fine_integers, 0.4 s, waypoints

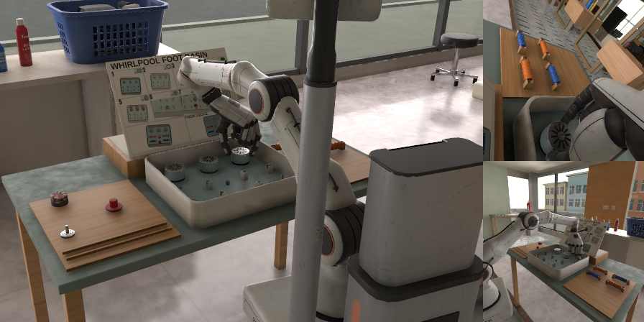R 692 -7 52, -1 -3 -100, -49 -87 3, 32, tips 21 30 177, 21 102 178, 9 64 89, -14 61 79, -31 59 72. Base. Camera -795 582 754, 84 -34 -42, -36 -93 2
69174,-666,5230,30082,-7852,-36,3187,2136,2961,17669,2147,10201,17782,917,6355,8872,-1419,6107,7939,-3114,5941,7172,0,0,0

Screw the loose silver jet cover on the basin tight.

69233,-694,5522,30185,-7506,-106,1688,2260,3558,17571,2247,9697,17681,917,6357,8863,-1469,6075,7973,-3059,5938,7176,4,0,-2
